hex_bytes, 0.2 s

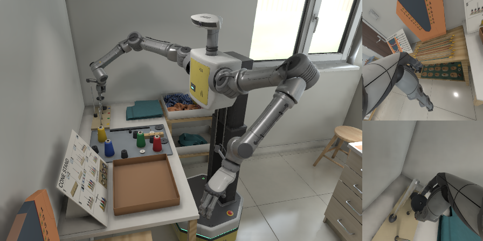R -589 788 1756, -10 99 -2, -21 0 98, 33, tips 13 14 134, 17 81 135, 7 47 73, -11 45 65. L 132 734 687, 0 100 0, 67 0 74, 104, tips 9 10 133, 25 -112 135, 6 -113 135, -11 -113 131. Base. Camera 948, 1 49 87, 100 -2 0

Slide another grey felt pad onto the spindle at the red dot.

7E58018BE80D8BF803D15800800800800800800800800800800800800800800800800800800000800800800800800800800800800800800800800800800
